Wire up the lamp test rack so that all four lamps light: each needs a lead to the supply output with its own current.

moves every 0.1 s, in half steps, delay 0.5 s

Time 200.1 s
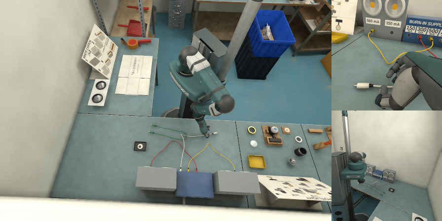C562 R584810366559581494488501401012t517528606i518566608m507544574e577693361

R547520491500490500500
R542518492500490500500
R531516494500492500500
R521516497
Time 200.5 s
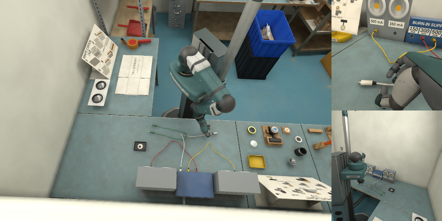C562 R585811367559581494490500400012t517528606i518566608m507544574e578694362

R512518501
R505520503500498500500
hold
R499506502
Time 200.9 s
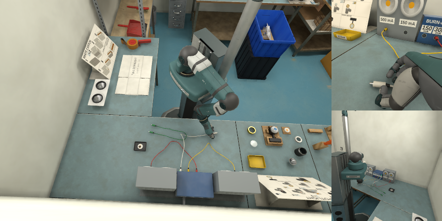C562 R594815366559581499498500400012t517528606i518566608m507544574e583694365

R500506500m499500501
Rt499499501
Ri499500501
Rt498499501
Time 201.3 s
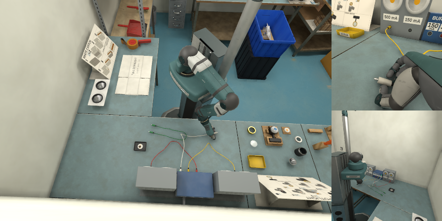C562 R596818366559581500500500400012t518528606i518566607m507544574e584697367

hold
hold
hold
R499504502t499504501i500495501
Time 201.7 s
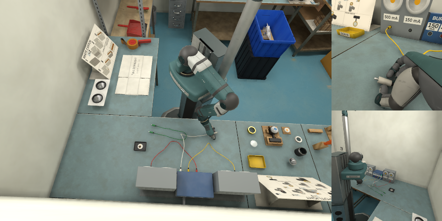C562 R596818366559581500500500400011t518528606i518566607m506544574e584697367

R497502501
Rt500504500
R500502500t500503500i501495500
Ri501494500
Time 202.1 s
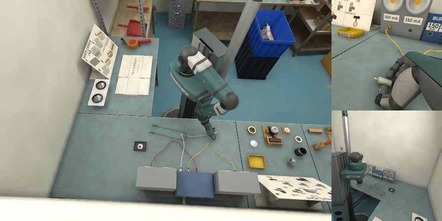C562 R596818366559581500500500400011t518528606i517566607m506544574e584697367

hold
hold
Rt500503498i501495497m500500499
Rt501509495i502490494m501500497
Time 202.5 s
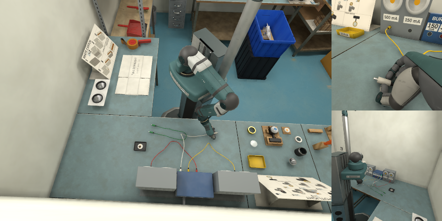C562 R596818366559581500500500400006t518532607i518562608m506543574e584697367

R500498500t501514492i502486491
R498480499t500510495i501491494m500500497
R495462497501504498500t500506498i500493497m500500497
R482462490504510498500i499494497m500500497
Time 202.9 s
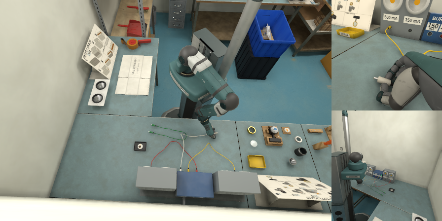C562 R596818366559581500500500400003t518533607i519558609m506543574e584697367

R467470480508518498500m500500497
R446476468512528496500m500500497
R426478459515538496500
R413478450517546492500m500500497
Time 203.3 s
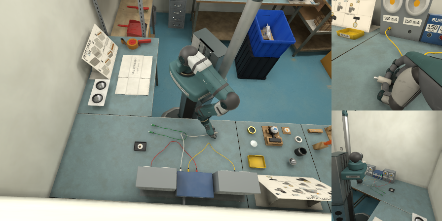C562 R596815365559581500499500400000t518534605i519556607m506544571e584695366

R406476446517550492500t501507496i501493496m500500497
R403474446517550492500t502509495i502491495
R403474446517550490500t501510495i502490495m500501498
R403482444517550490500t501512494i502489494
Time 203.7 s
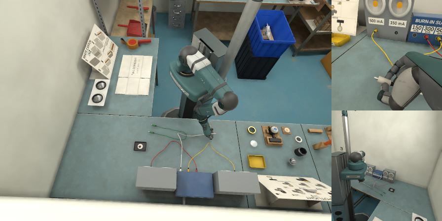C562 R588809360561579495483507402001t518534606i519557608m506544567e579688361

R401490443515550488500t501513493i502487492
R399496446515550488500t502514492i503486491
R397498449515548488500
R396502451514546490500
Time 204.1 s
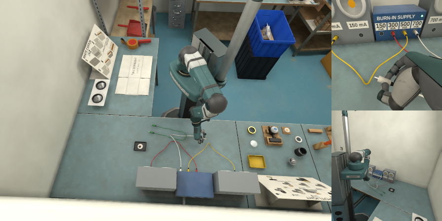C562 R568804349562577484451522416001t518534606i519557608m506544564e560679352

R396506451512544489500
R400512451511544488500
R404516452512542486500
R404520452511540488500
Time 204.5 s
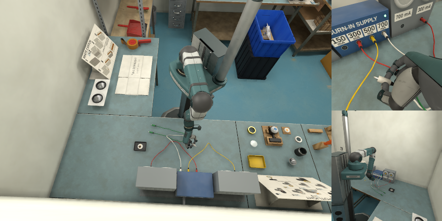C562 R549802337560574470427536442001t518535605i520556608m506545563e541670349

R406518453511538488500
R419514462508530491500
R436506469507524493500
R453504470506516495500
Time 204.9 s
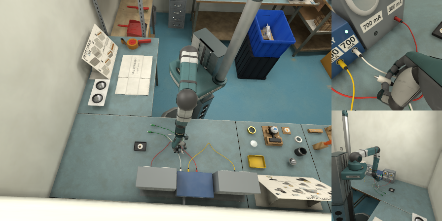C562 R528803326555571457417547472001t519535605i519556607m506545563e524666350

R466502465502510497500t501512494i502488493
R477504460501506498500t500508497i501491496m500501499
R483504457t501505498i501494497
R490504462
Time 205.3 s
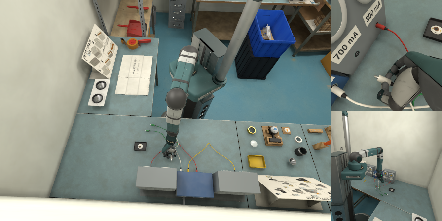C562 R511807316549570449417555496000t519535605i519556607m506545563e512667352

R494502469500498500500
R496500481t500506497i501493496
hold
hold
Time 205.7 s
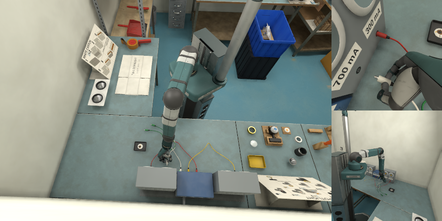C562 R505808308547570447418558504001t518535606i518556608m506545563e509668352

hold
hold
hold
R501500498
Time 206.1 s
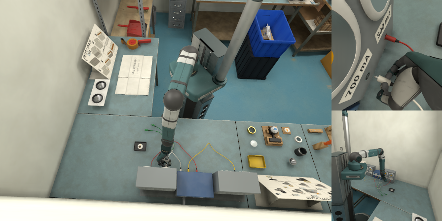C562 R504808302548570447418558503002t519534606i519557608m506546562e509670352

R503502495503496499500
R506502492504494501500
R507502490504492501500
R505502489
R501500488
R498498489
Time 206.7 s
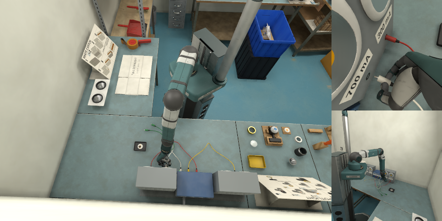C562 R504808302548570448418558503002t519534606i518557608m506546562e509670352

R500498490
R501500488
R500500490
R500500490500500500500t501508497i502491495
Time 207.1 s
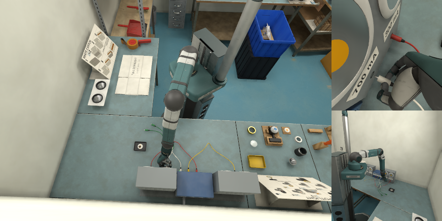C562 R505809300549572451418557501002t519534606i518557608m506546562e510671352

Rt502509496i502490494
Rt502510495i502489493
R499498497t503511495i502489493
R500498500t503513494i502487492
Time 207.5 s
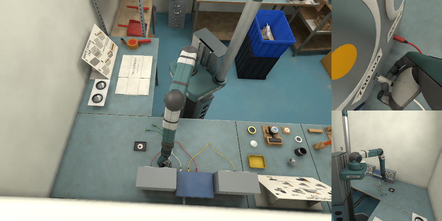C562 R505809298549572451418557501001t518535606i518557608m506546562e511672351

R499500504t503514493i500486491
R500500510
R500500514t503511495i501488493
R499500512t503507497i501492495
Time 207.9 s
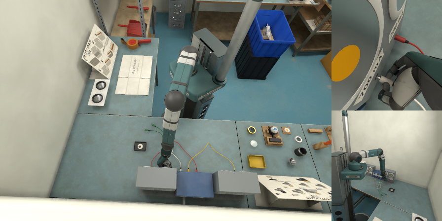C562 R505809297550572452418557501000t517536605i521555607m506546562e511672351

R498500506t502506498i500493496
hold
hold
hold
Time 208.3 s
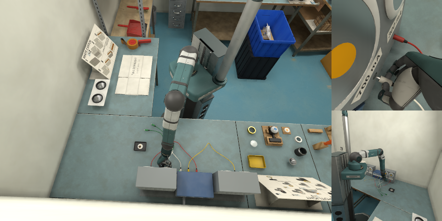C562 R505809299549572452418557501000t517536605i520555608m506546562e511671351

hold
hold
hold
R503500495497502501500
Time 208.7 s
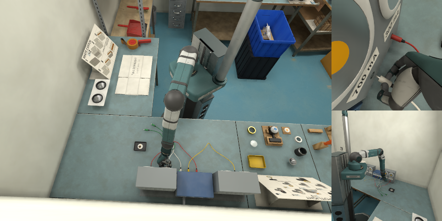C562 R505809300549572452418557501002t518534607i519556608m506546562e510671352

R506500492494500501500
R505502489496500499500
R502502489
R497498491
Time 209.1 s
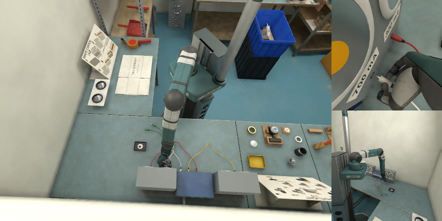C562 R505809300549572452418557501002t518534607i519556608m506546562e510671352

R493494493500500500500
R493492493t502509496i502492495
Rt503510495i502490494
Rt503512494i502489493
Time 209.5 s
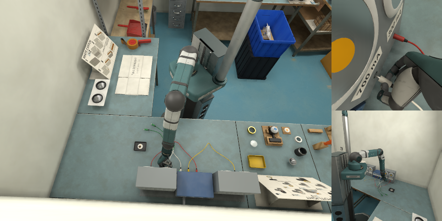C562 R505809298549571450418557500002t518534607i519556608m506546562e511672351

Rt503513494i502487493
Rt503515492i503486491
R499496497t503516492i503485491
R501496503i502484490
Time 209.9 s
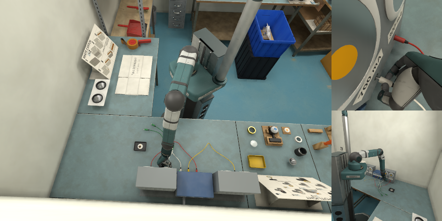C562 R505809297549571450418557501002t517534606i519556608m506546562e511672351

R499498509
R498500513500500500500t503513494i502486492
R499500512t502509496i501490495
Rt502507497i501492496
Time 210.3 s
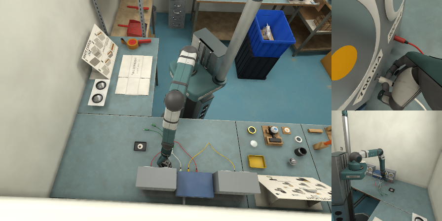C562 R505809297549571450418557501001t517535606i520556608m506546562e511672351

hold
hold
hold
R501504498
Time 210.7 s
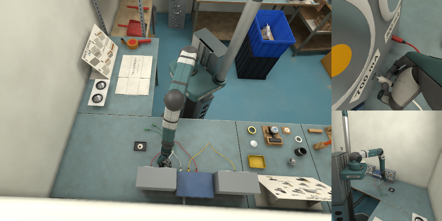C562 R504808299549571449418557501001t518535606i520556608m506546562e510671352

R501508496502498501500
R501510496503498499500
R502508494
R502502489
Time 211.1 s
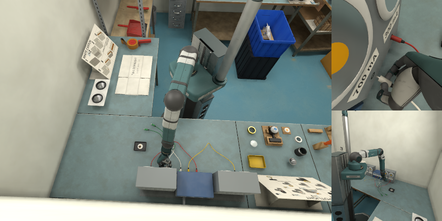C562 R505808300549571449418557501002t519534607i519556608m506546562e510671352

R500496490
R496494492
R496496492
Rt501509496i501490494
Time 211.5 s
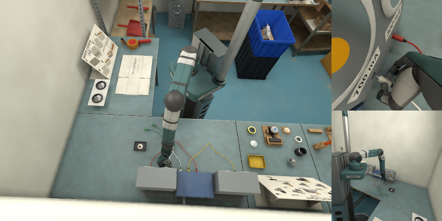C562 R505810299549572451418557501002t519534606i519556608m506546562e510672351

Rt502511495i502489493
Rt503513494i503488492
Rt501515492i503486491
R497496493t501516491i502484490
